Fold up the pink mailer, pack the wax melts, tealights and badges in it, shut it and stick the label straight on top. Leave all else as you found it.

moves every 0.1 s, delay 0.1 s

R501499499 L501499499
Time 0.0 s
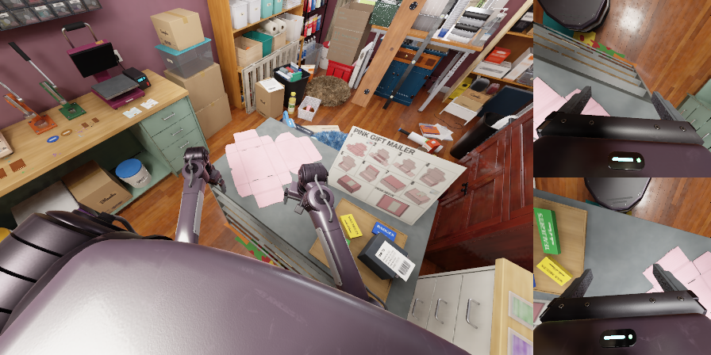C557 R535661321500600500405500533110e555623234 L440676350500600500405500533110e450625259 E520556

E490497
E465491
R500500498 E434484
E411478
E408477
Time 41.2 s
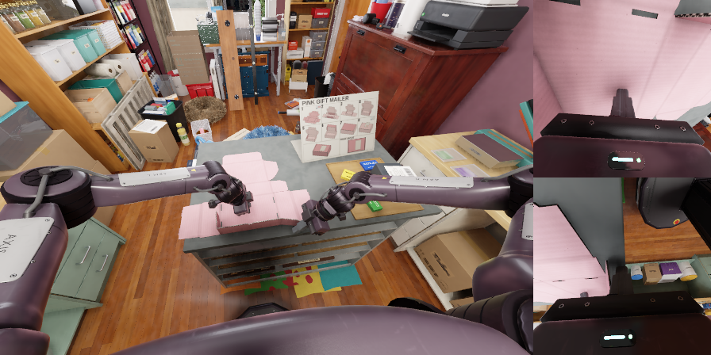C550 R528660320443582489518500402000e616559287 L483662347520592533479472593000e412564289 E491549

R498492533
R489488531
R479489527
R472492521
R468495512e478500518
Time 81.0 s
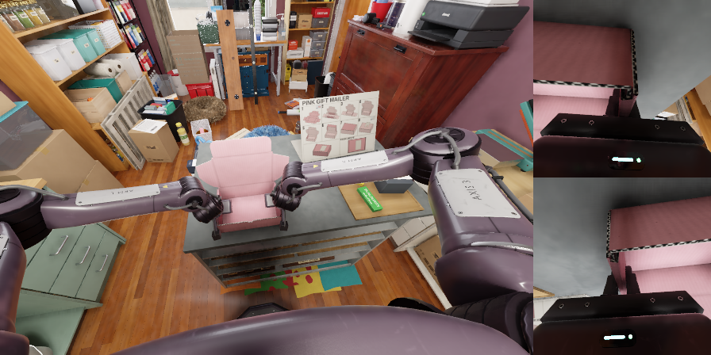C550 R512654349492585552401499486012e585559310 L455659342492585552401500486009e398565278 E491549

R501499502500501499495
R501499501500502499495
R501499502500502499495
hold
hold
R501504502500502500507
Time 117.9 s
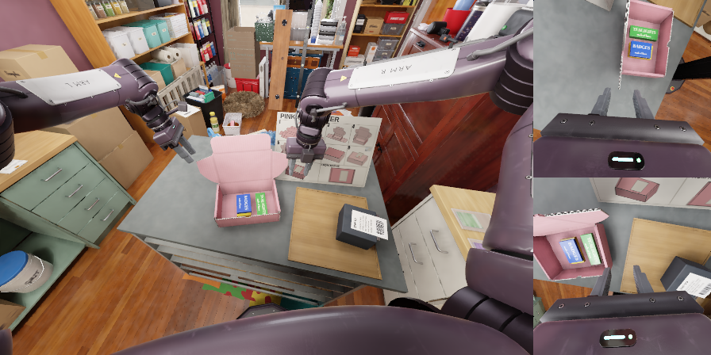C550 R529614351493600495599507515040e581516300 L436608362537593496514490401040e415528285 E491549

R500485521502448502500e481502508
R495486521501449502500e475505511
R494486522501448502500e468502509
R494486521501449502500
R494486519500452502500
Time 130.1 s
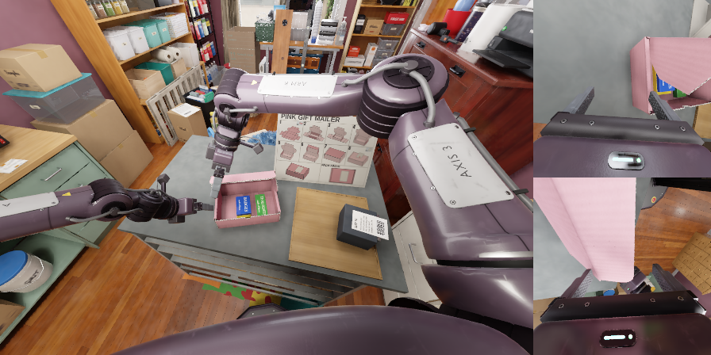C550 R463609332467589469513472405109e550532310 L440644330528585543595469499100e379545250 E491549

hold
hold
hold
R501500500 L502500501
hold
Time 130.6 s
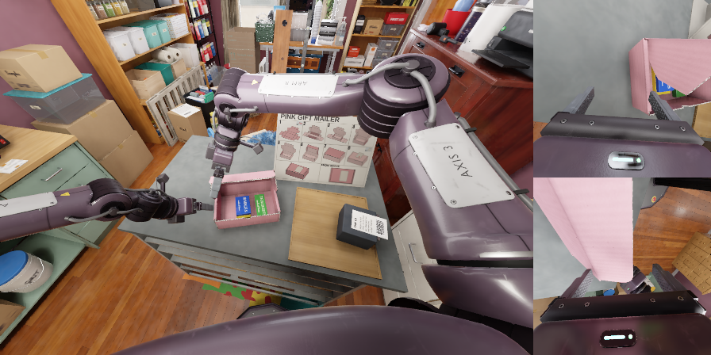C550 R463608332467589469513472405109e551532311 L440644330528585544595469499100e378545251 E491549

hold
hold
hold
hold
R501512494501499501500 L502502500501499500500
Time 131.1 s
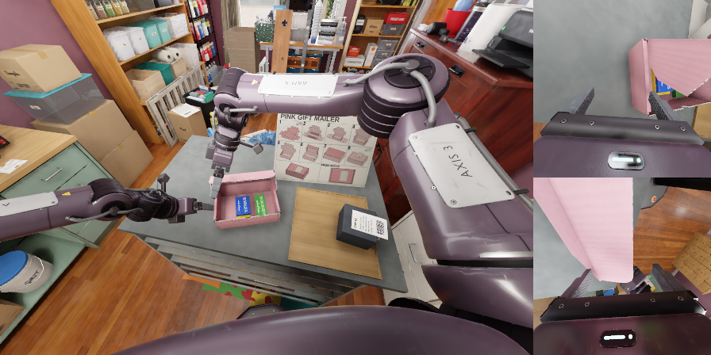C550 R463608332467589469513472405109e550532311 L440644330528585544595469499100e378545251 E491549

R500524489502499501500 L503506502e502507506
R499529488503499501500 L504508501500499501500e502511507
R499528489503499501500 L503509500e502509506
R500522494503499500500 L501511499e502510506
R501516500505500501500 L500511499e501510504
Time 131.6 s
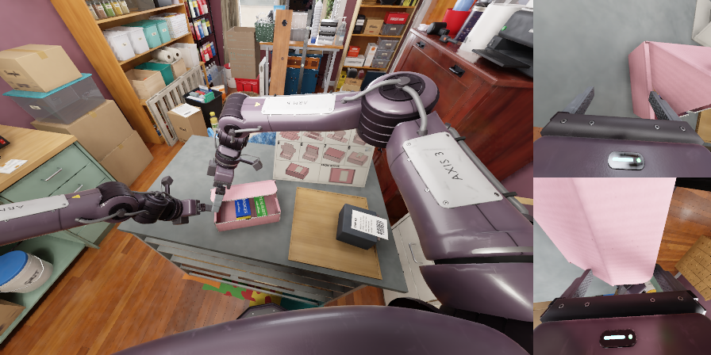C550 R462621328466590473516477404109e552537313 L441647331528585545595469500100e378548253 E491549

R500516502510500502500 L499511498
R501520502515500502473 L499511498
R501522506518501502500
R501524509518501503500
R500522511517500503500
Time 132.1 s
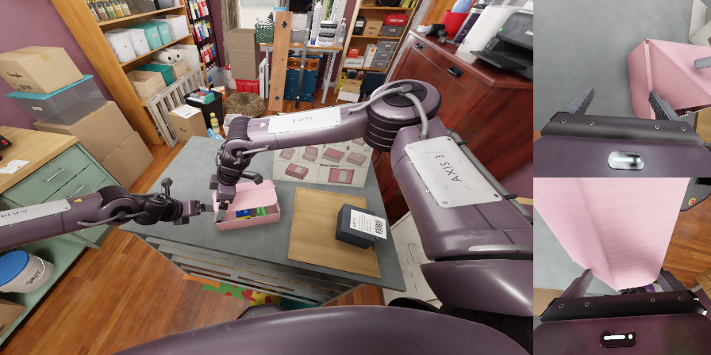C550 R461630330461592499516506401107e556541315 L441649333530583546594466500100e377551253 E491549

R501522509514500501500e497505500
R501521508513500500500
R501519507511500500500
R502517505507500500500
R502512503502500499500
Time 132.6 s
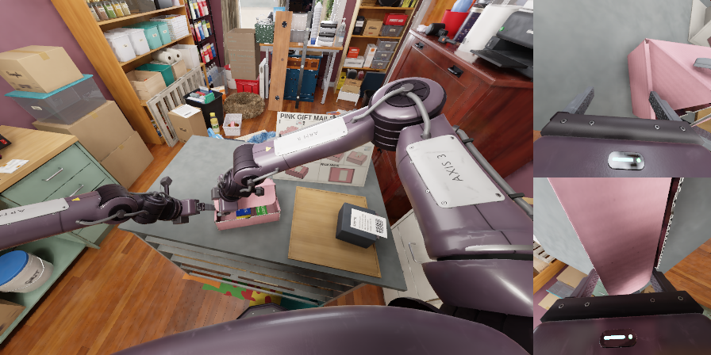C550 R460633335455583534514544411087e558540315 L441648333530583546594466500101e377551253 E491549

R502508502498500499500
hold
hold
R503506497495498498500
R503507494494497498500
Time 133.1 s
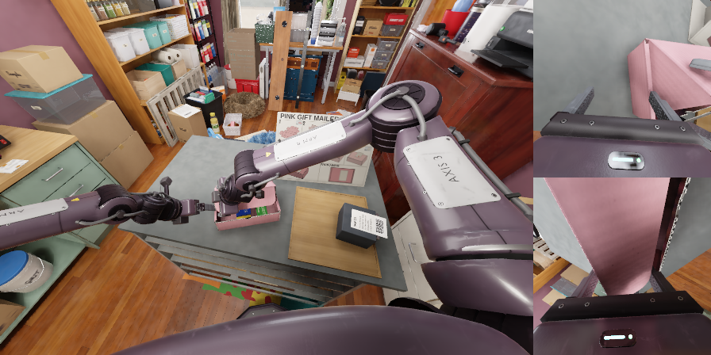C550 R460635335455581536514547413086e557541315 L441648333531583546594466500101e377551253 E491549

R504510493493497498500
R503512493491497497500
R503512495487497496500
R503513497483497496500e496504501
R503515498482497495500
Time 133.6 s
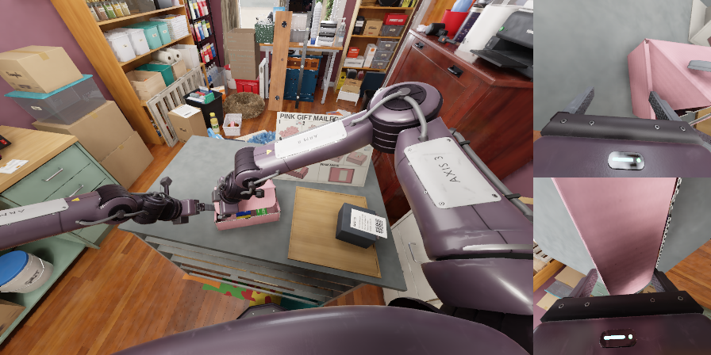C550 R460635334455584530515540410092e558542316 L441648333530583546594466500100e377551253 E491549

R503518498482497495515
R504518496482498495500
R504518493482499495500
R505519491482499495500
R505521488481499494500
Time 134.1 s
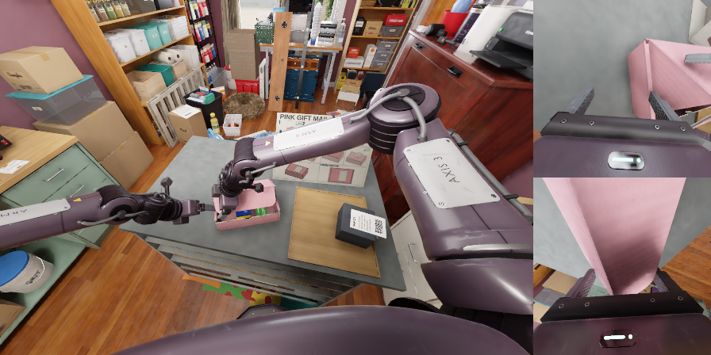C550 R460636333457589516518525405110e557543316 L441648334530583546594466500100e377551254 E491549

R504518490482499495500
R505520485480499495500
R506524482480499494500
R507528480479499493500
R507530479479499493500
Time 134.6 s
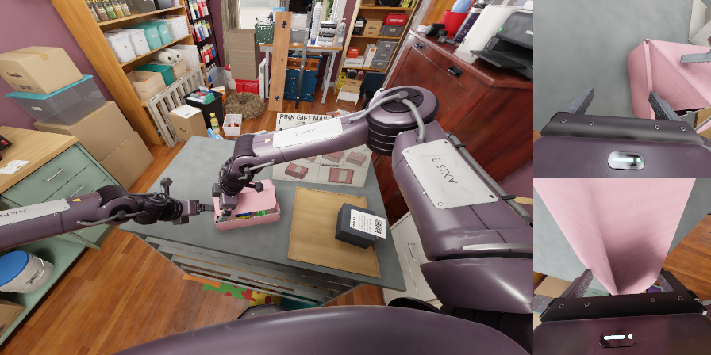C550 R460636333457590511518520404110e557543316 L441648333530583546594466500100e377551253 E491549

R507533480479499493500 L500509498
R506537485 L499505499
R506539485 L499500499
R499501501500500500500e500500500 L500501501500500500500
hold
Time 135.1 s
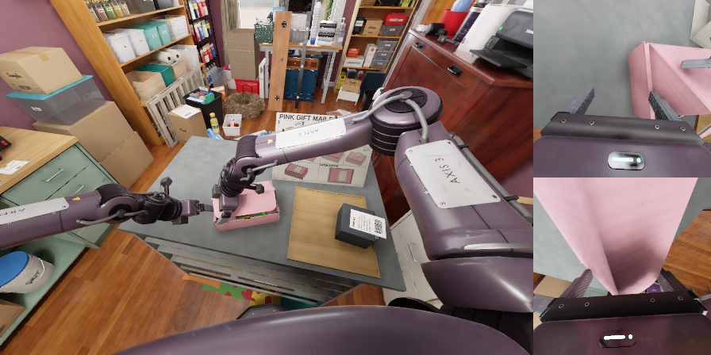C550 R460636330455589511517520404110e558543315 L441648332529584545594467500100e377551253 E491549

hold
R501502495
hold
hold
R503501492 L502499497499499502500
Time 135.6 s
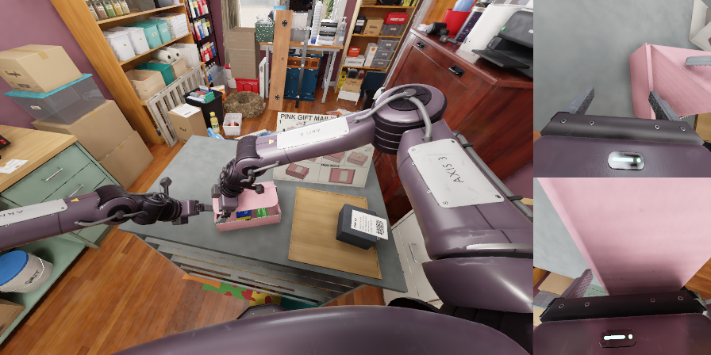C550 R460634331455588513516523404110e560542314 L441648332530584546594466500100e377551251 E491549

R504498490494499498500 L502499496499497504500e502503506
R504492491489499496500 L502506498e502508506
R504486493483499495500 L501513499e503508507
R503483495481499494500 L499513499e502505508
R504483499481499494500 L499513499498499503500e503504510
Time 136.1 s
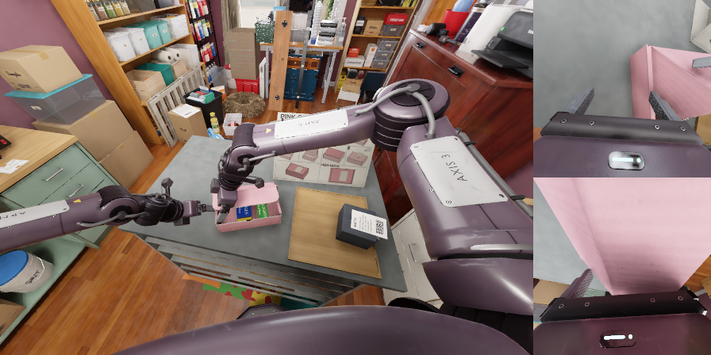C550 R461629329459591499518506402109e559541315 L442648332528584547594467502101e377552252 E491549

R504483500482499495500
R504484500483499495500
R502489499490500497500
R501496499497500499500
R502500500500500500500 L501500500500500500500
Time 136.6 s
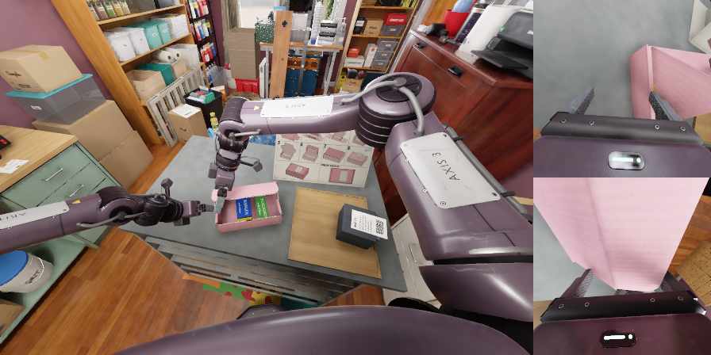C550 R462622329467591475518480404108e552538314 L442648332530583546594465502101e378553251 E491549

hold
hold
L501499499
hold
hold
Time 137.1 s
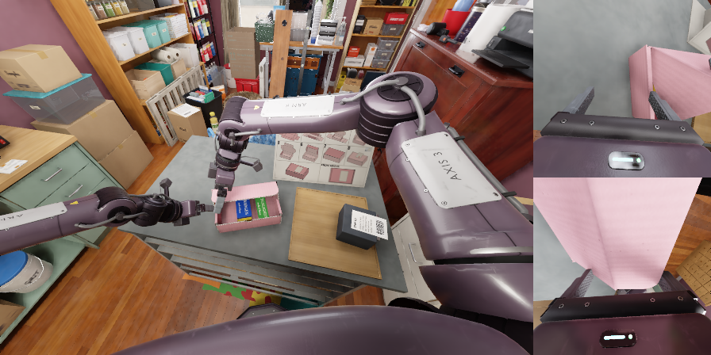C550 R462622328467591475518480404108e552538313 L442648332531583546593464502100e377553250 E491549

L501504498499500503500
L500509498499500506500
R502494495 L500511497
R503487489 L500512497498500504500
R502491491497501500500
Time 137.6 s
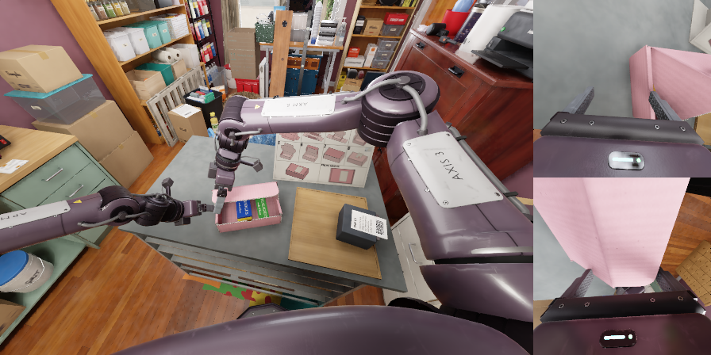C550 R462620327467591475518480404108e553537314 L442648332529583547594467502101e377553251 E491549

R502501497493501500500
R502506500493501499500
hold
hold
hold
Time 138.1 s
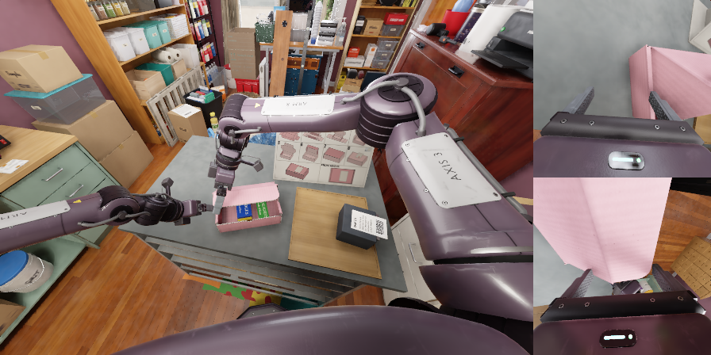C550 R463620326468589469516473405108e553538314 L442648332530583547594466502100e378553251 E491549

R503506499
R504512499500499500500
R503515499505499501500
R501515499511500502500
R501517501515500503500
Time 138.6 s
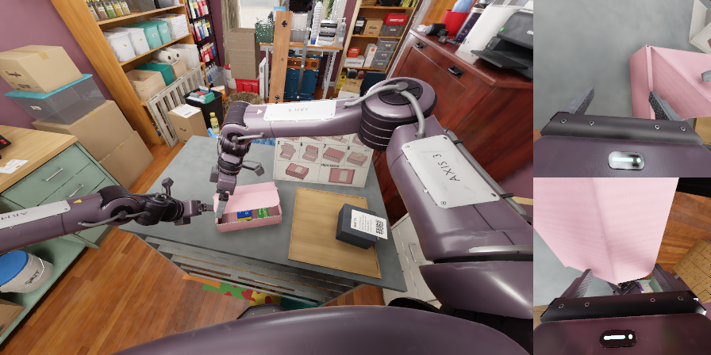C550 R463624326467591474518479404109e554540315 L442648333529583547594466502100e377553252 E491549

R501518504516500503473
R500519506515500503500
R500520509514500502500e502504501
R500518510515500502500e498501500
R500516510516501502500
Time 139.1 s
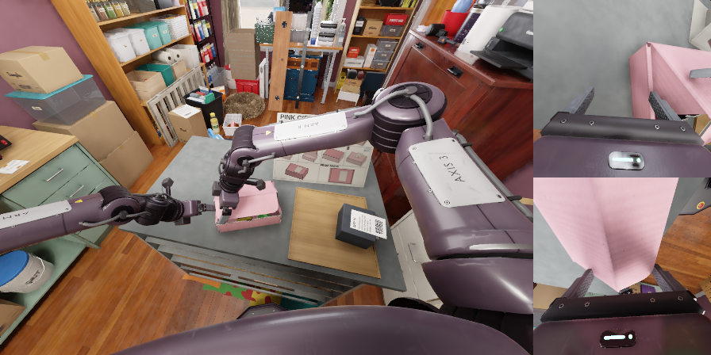C550 R462632329460592505518513403102e559542315 L442649333529583547594466502100e377553253 E491549

R501517505513501502500
R501516504511501502500
R501513503508501501500
R501509503503501500500
R501506503499500499500
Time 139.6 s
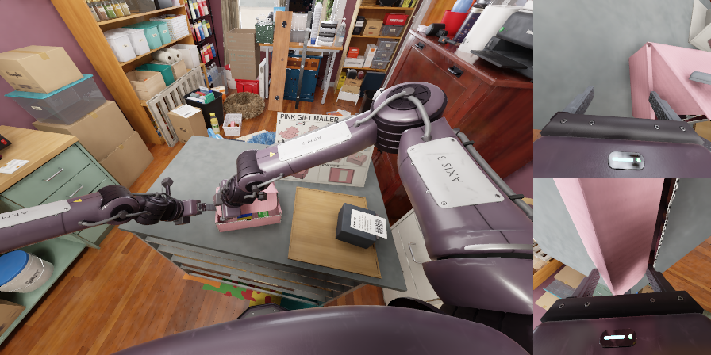C550 R462635331455583533516543411084e559542315 L442648333529583547594466502100e377553253 E491549

R501505502498500499500
R501504501
hold
hold
R501506499495500499500
R501509498493500499500
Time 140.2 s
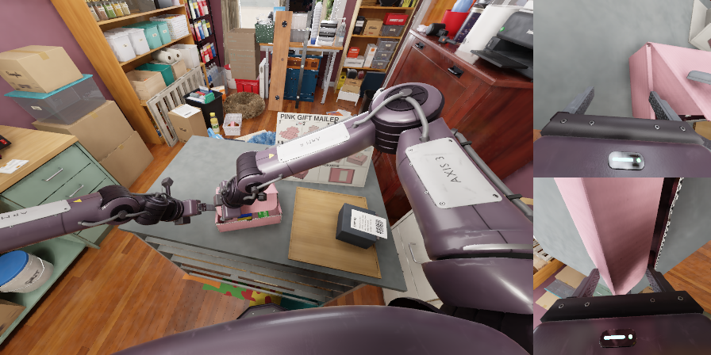C550 R462636332456584533516543411085e559542315 L442648333529583547594466502100e377553252 E491549

R501510500489500498500
R501511501485500497500
R501512500484501497500
R502512498484500497500e494506501
R501507500489500498500e495501500
